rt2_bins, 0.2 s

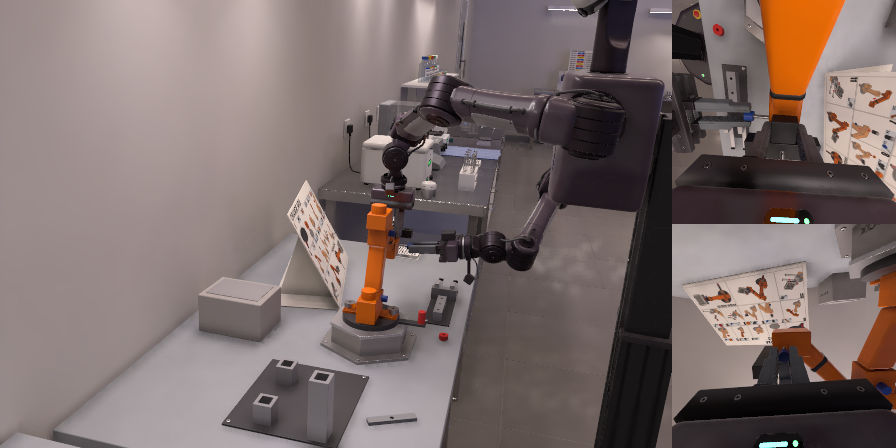R 463 -93 984, 99 9 -14, -9 100 0, 15. L 529 -92 1021, 1 -5 -100, 100 9 0, 35. Base. Camera 98 1473 1525, 34 -90 -29, -93 -36 4

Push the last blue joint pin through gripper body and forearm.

0 132 128 128 128 128 128 255 128 128 128 128 128 128 255 128 128 128
